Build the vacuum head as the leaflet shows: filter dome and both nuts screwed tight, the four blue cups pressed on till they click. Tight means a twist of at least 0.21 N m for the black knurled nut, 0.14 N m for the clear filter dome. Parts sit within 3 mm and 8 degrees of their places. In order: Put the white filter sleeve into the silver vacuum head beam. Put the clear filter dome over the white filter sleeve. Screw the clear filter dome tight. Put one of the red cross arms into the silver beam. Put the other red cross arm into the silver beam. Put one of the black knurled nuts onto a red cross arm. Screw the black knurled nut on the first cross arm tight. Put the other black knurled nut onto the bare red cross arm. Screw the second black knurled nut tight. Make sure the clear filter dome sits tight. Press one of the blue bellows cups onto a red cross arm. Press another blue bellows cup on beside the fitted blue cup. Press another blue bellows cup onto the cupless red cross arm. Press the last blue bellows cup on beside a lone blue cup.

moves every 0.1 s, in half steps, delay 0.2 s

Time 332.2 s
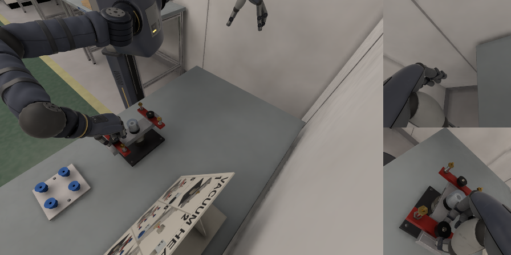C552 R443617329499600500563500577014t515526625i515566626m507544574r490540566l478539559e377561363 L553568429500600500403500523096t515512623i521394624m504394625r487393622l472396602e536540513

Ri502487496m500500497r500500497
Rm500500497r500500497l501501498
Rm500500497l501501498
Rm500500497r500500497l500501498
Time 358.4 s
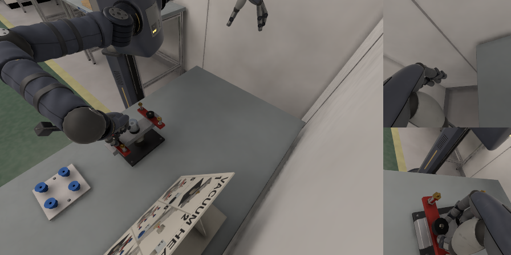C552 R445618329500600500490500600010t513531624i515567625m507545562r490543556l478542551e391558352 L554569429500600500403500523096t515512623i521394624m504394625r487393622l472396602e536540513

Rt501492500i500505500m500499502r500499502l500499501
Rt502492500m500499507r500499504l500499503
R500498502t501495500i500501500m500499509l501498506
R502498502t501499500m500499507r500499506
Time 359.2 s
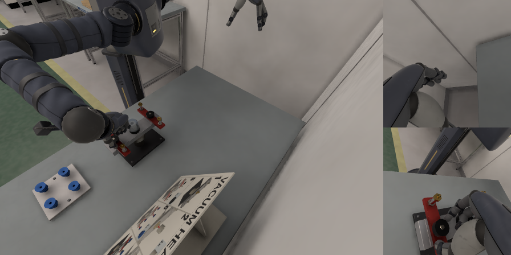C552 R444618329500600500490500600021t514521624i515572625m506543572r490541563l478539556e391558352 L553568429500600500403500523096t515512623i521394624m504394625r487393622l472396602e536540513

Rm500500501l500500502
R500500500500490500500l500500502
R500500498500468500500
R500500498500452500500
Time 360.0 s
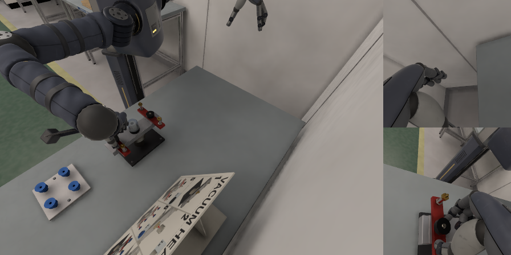C552 R444618328500600500455500589021t515521624i515572625m506543574r490540566l478539560e395559349 L553569429500600500403500523096t515512623i521394624m504394625r487393622l472396602e536540513

R502500498500478502500t497499500
hold
R502500500500504500500t496497500
Rt495496500
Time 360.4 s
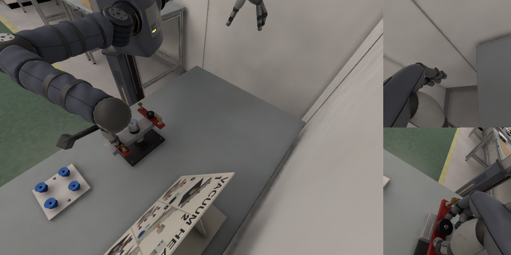C552 R443617328500600500434500576019t518524624i515573625m506543574r490540566l478539560e396559348 L553568429500600500403500523096t515512623i521394624m504394625r487393622l472396602e536540513

hold
Rt495496501
Rt495496501
R504500502500506500500t495496500
R504500502500522500500t495496500e500480504
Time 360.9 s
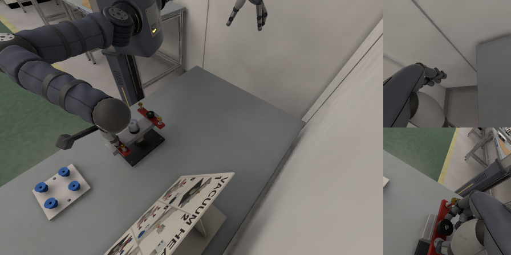C552 R443618328500600500436500577020t516523624i515573625m506543574r490540566l478539560e396559348 L553568429500600500403500523096t515512623i521394624m504394625r487393622l472396602e536540513

R502500500500534500500t496496500e500470506
R502500498500538500500e497470508
R502500498500540500500
R500500498500540500500t501499500i500498500
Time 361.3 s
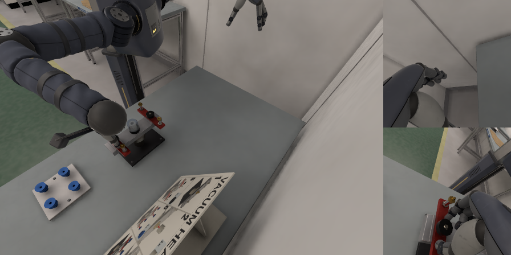C552 R443618328500600500450500587023t512521625i515573625m506543574r490540566l478539560e396554349 L553568429500600500403500523096t515512623i521394624m504394625r487393622l472396602e536540513

R500500500500532500500t503502499
hold
R498500500t502502500i500497500 L500500500
hold
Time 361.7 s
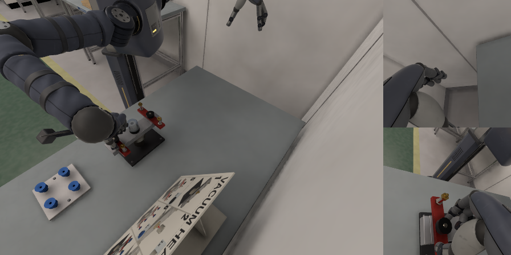C552 R444618328500600500474500596023t513520624i515573625m506543574r490540566l478539560e394553351 L553568429500600500403500523096t515512623i521394624m504394625r487393622l472396602e536540513

R500500500
Rt500505500i500499500
hold
Rt500505500
Rt500505500i500499500
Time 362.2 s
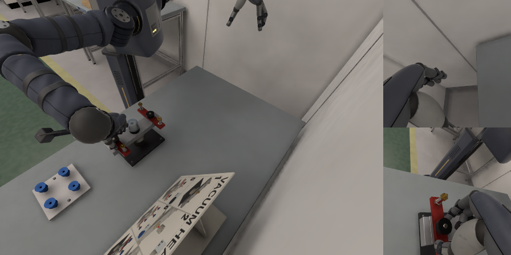C552 R443618328500600500474500596020t515523625i515573626m506543574r490540566l478539560e394553351 L553568429500600500403500523096t515512623i521394624m504394625r487393622l472396602e536540513

Rt500505500
Rt500505500
Rt500504500i500499500
Rt500504500
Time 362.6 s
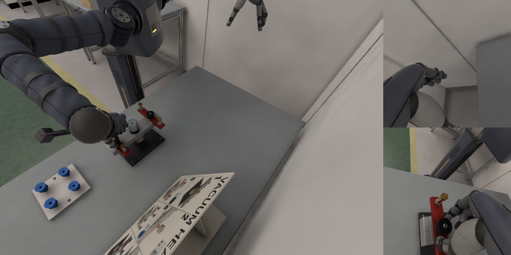C552 R443618328500600500474500596014t515529625i515573626m506543574r490540566l478539560e394553351 L553569429500600500403500523096t515512623i521394624m504394625r487393622l472396602e536540513

Rt500504500
Rt501504499i501493499
Rt502514495i502483496m500500498r500500498l501500498
Rt503524490i504473492m500500497r500500497
Rt503526488i504471490m500500497l501501497
Rt503526489m500500497r500500497
R500498500m500500497r500500497l501500498
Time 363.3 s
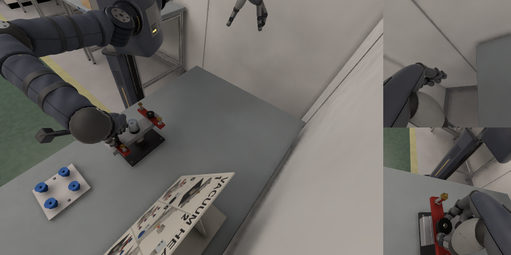C552 R443618328500600500474500596008t516534624i515571625m506543571r490540563l479540557e394553351 L553569429500600500403500523096t515512623i521394624m504394625r487393622l472396602e536540513

Rm500500497l500500498
Rm500500497r500500497l500500498
hold
Rm500500497r500501497l500501498
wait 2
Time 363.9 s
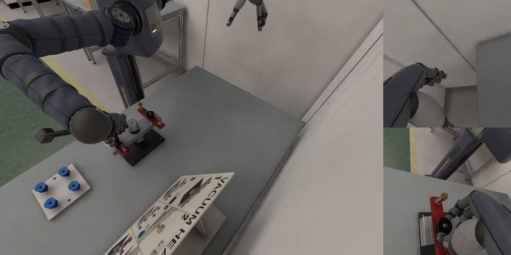C552 R443618328500600500474500596008t516534624i515571625m506543566r490541558l479540553e394553351 L553568429500600500403500523096t515512623i521394624m504394625r487393622l472396602e536540513

Rm500501498r500501498l500501498
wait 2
R500498500498504500500m500501499r499501499
R500498500498514500500
R500498500500520498500
R500498502500522498500
